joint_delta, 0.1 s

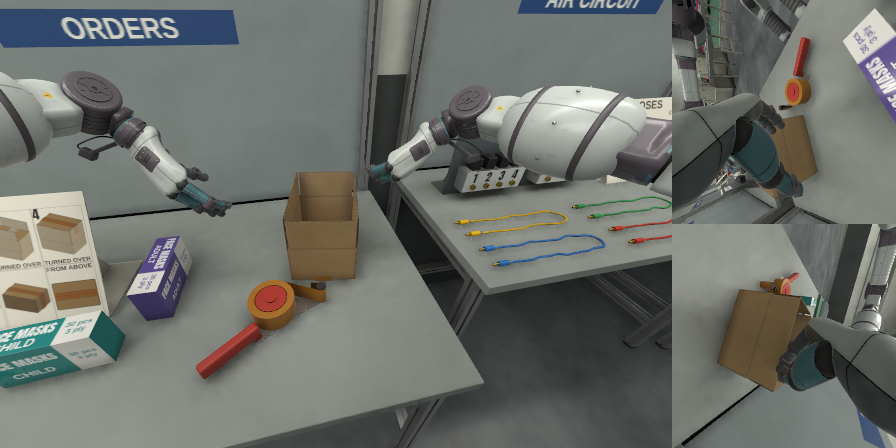R joints 123 45 -93 81 -42 55 40, 884 -115 243, 66 50 -56, -69 69 -21, 0, tips 21 55 152, 30 66 154, 6 61 153. L joints 140 60 -112 89 -39 69 33, 778 299 243, 57 -42 -71, 77 58 27, 101, tips 21 3 153, 30 -118 155, 5 -119 154. Torso joints 384. Base. Head 0 38. Camera 239 0 567, 79 0 -62, 0 -100 0

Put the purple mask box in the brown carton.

R518485483485503495579500t504521491i499486494m501496498 L525508475510491502578499t500500500i500501500m500500500 T499 B500500500 E501500
